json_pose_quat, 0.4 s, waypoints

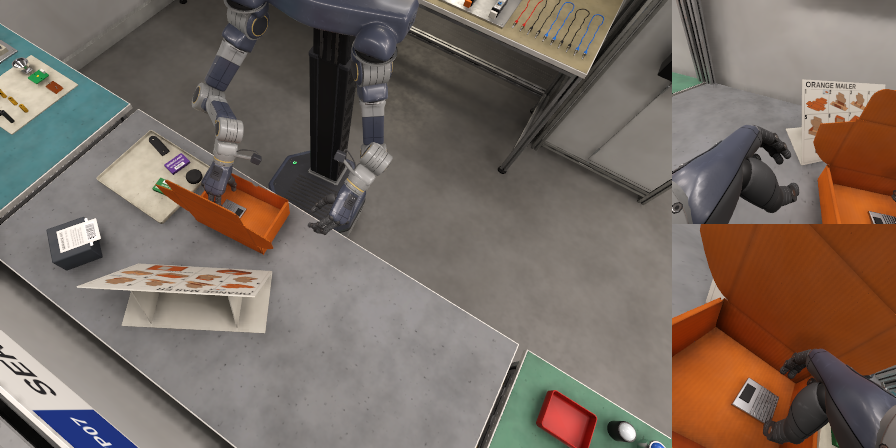R 545 -53 84, 0 0 -100, 100 0 0, 70, tips 15 5 124, 24 89 125, 6 90 125, -10 41 65, -22 39 59. L 525 257 206, 30 -64 -71, -91 -42 0, 35, tips 15 -22 125, 23 -72 126, 6 -72 125, -10 -40 66, -22 -39 60. Base. Camera 955 482 1183, -41 -15 -90, -45 89 5
{"right": {"position": [0.545, -0.053, 0.084], "rotation": [0.001, 0.707, 0.707, 0.000], "gripper": 0.070, "thumb": [0.015, 0.005, 0.124], "index": [0.024, 0.089, 0.125], "middle": [0.006, 0.090, 0.125], "ring": [-0.010, 0.041, 0.065], "little": [-0.022, 0.039, 0.059]}, "left": {"position": [0.525, 0.257, 0.206], "rotation": [0.204, 0.779, -0.496, 0.325], "gripper": 0.035, "thumb": [0.015, -0.022, 0.125], "index": [0.023, -0.072, 0.126], "middle": [0.006, -0.072, 0.125], "ring": [-0.010, -0.040, 0.066], "little": [-0.022, -0.039, 0.060]}, "base": [0.000, 0.000, 0.000]}

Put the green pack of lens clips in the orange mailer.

{"right": {"position": [0.548, -0.139, 0.118], "rotation": [0.002, 0.698, 0.716, -0.001], "gripper": 0.069, "middle": [0.006, 0.088, 0.125], "ring": [-0.010, 0.040, 0.065]}, "left": {"rotation": [0.204, 0.779, -0.497, 0.325], "middle": [0.006, -0.071, 0.125], "ring": [-0.010, -0.039, 0.066], "little": [-0.022, -0.040, 0.059]}}
